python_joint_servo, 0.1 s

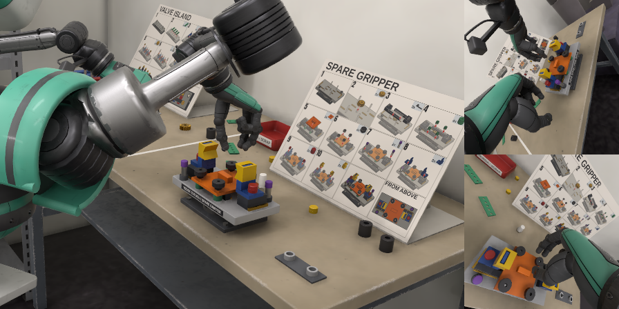R joints -31 135 40 111 83 -73 90, 526 -259 146, -9 -3 -100, 82 -56 -5, 27, tips 15 27 124, 23 68 125, 6 69 125, -10 40 66, -21 39 59. L joints 93 35 -77 106 83 -52 -8, 503 -56 158, 24 -13 -96, -23 95 -19, 19, tips 15 -23 124, 15 -71 125, 6 -43 74, -10 -40 66, -21 -39 60. Torso joints 227. Base. Camera -584 -722 593, 86 36 -36, 41 -91 6
right.servo_j([-0.550, 2.361, 0.701, 1.932, 1.452, -1.267, 1.572])
right.gripper.move(0.027)
right.move_thumb(0.015, 0.027, 0.124)
right.move_index(0.023, 0.068, 0.125)
right.move_middle(0.006, 0.069, 0.125)
right.move_ring(-0.010, 0.040, 0.066)
right.move_little(-0.021, 0.039, 0.059)
left.servo_j([1.630, 0.613, -1.348, 1.844, 1.441, -0.906, -0.131])
left.gripper.move(0.019)
left.move_thumb(0.015, -0.023, 0.124)
left.move_index(0.015, -0.071, 0.125)
left.move_middle(0.006, -0.043, 0.074)
left.move_ring(-0.010, -0.040, 0.066)
left.move_little(-0.021, -0.039, 0.060)
torso.move(0.227)
base.move(0.000, 0.000, 0.000)

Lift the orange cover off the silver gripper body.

right.servo_j([-0.547, 2.358, 0.727, 1.992, 1.403, -1.312, 1.573])
right.gripper.move(0.030)
right.move_thumb(0.015, 0.024, 0.124)
right.move_index(0.024, 0.069, 0.126)
right.move_middle(0.006, 0.070, 0.125)
right.move_ring(-0.009, 0.041, 0.066)
right.move_little(-0.021, 0.038, 0.060)
left.servo_j([1.600, 0.680, -1.318, 1.812, 1.576, -0.907, -0.432])
left.gripper.move(0.022)
left.move_thumb(0.015, -0.021, 0.124)
left.move_index(0.015, -0.073, 0.125)
left.move_middle(0.006, -0.043, 0.075)
torso.move(0.228)
